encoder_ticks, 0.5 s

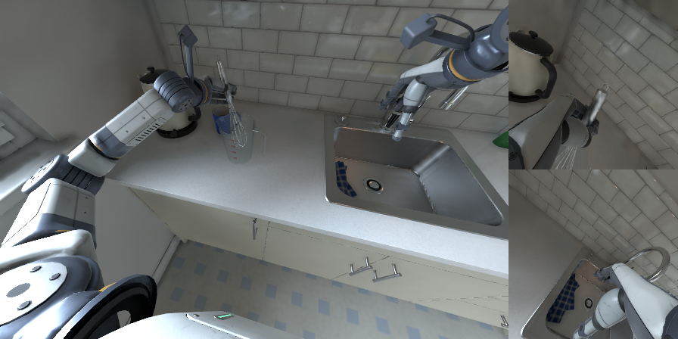R joints 88 45 -52 96 -116 100 -141, 514 -199 1157, 0 0 -100, 100 0 0, 96, tips 15 -12 123, 21 106 124, 4 106 125, -13 107 122, -28 104 102. L joints 59 56 -45 106 38 -58 125, 605 209 1136, 66 -64 -38, -64 -75 16, 0, tips 16 -50 120, 19 -57 125, 4 -51 123, -12 -57 121, -27 -58 109. Torso joints 593. Head 14 50. Camera 114 19 1380, 62 16 -77, 25 -97 0
3044,2557,1458,3138,725,3184,449,96,15,-12,123,21,106,124,4,106,125,-13,107,122,-28,104,102,2717,2686,1539,3253,2476,1388,3468,0,16,-50,120,19,-57,125,4,-51,123,-12,-57,121,-27,-58,109,593,2211,2621

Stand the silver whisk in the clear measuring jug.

3044,2558,1458,3138,725,3184,449,96,15,-12,123,21,106,124,4,106,125,-13,107,122,-28,104,102,2686,2683,1537,3238,2472,1413,3474,0,22,-68,110,20,-41,119,4,-48,122,-12,-56,120,-26,-57,109,593,2211,2621
